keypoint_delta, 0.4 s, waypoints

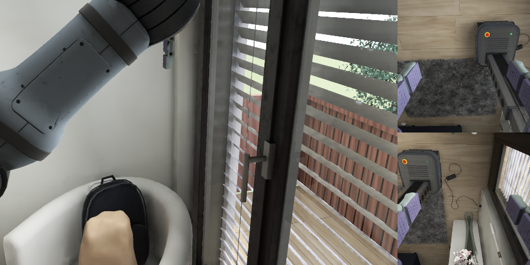R -121 134 777, 0 100 0, 95 0 31, 106. L -902 203 554, 0 100 0, 95 0 31, 106. Camera 662, 1 33 94, 100 -3 0

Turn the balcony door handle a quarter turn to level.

R500454500495499499504499502 L500455500
